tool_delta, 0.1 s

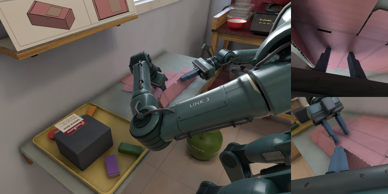R 160 424 742, -90 34 -26, -28 0 96, 0. L 54 457 719, 37 81 46, -78 0 62, 40. Base. Camera 475, -1 58 82, 100 2 0

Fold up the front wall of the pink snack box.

R499497489500500500500 L508500511500502500500 B500500500
